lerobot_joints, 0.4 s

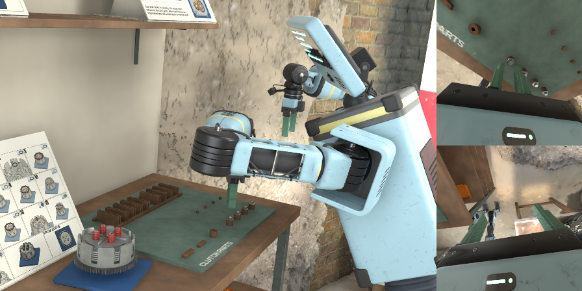R joints 138 70 -90 115 -74 105 -139, 417 -358 192, 0 0 -100, 11 -99 0, 100. L joints 127 50 -95 131 -84 88 112, 376 188 80, 0 0 -100, 52 -85 0, 22. Torso joints 407. Base. Camera -226 1566 602, 42 -88 -24, -89 -45 9
{"right_j1.pos": 137.9, "right_j2.pos": 70.0, "right_j3.pos": -89.5, "right_j4.pos": 114.9, "right_j5.pos": -74.2, "right_j6.pos": 105.2, "right_j7.pos": -139.4, "right_grip.pos": 91, "left_j1.pos": 126.5, "left_j2.pos": 49.6, "left_j3.pos": -95.2, "left_j4.pos": 131.0, "left_j5.pos": -83.7, "left_j6.pos": 87.8, "left_j7.pos": 112.4, "left_grip.pos": 20, "t1.pos": 407.1, "forward.pos": 0.0, "left.pos": 0.0, "turn_left.pos": 0.0}

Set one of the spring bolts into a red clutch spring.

{"right_j1.pos": 137.9, "right_j2.pos": 70.1, "right_j3.pos": -89.5, "right_j4.pos": 114.9, "right_j5.pos": -74.2, "right_j6.pos": 105.2, "right_j7.pos": -139.4, "right_grip.pos": 91, "left_j1.pos": 126.2, "left_j2.pos": 48.7, "left_j3.pos": -97.1, "left_j4.pos": 131.1, "left_j5.pos": -85.3, "left_j6.pos": 86.0, "left_j7.pos": 113.3, "left_grip.pos": 20, "t1.pos": 407.0, "forward.pos": 0.0, "left.pos": 0.0, "turn_left.pos": 0.0}
